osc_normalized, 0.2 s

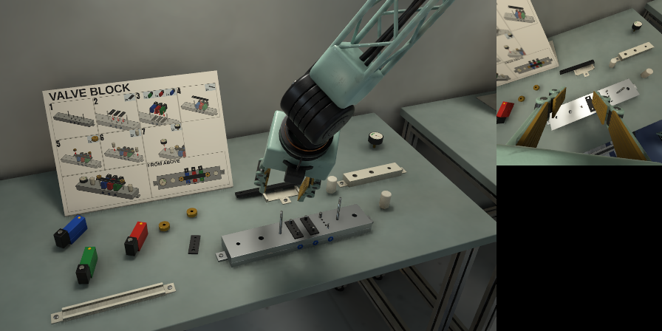R 555 -441 155, -11 -51 -85, -87 46 -17, 72. Camera 928 338 823, -28 -76 -58, -94 34 1

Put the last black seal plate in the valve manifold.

[0.109, -0.031, -0.019, 0.026, -0.094, -0.205, 0.19]
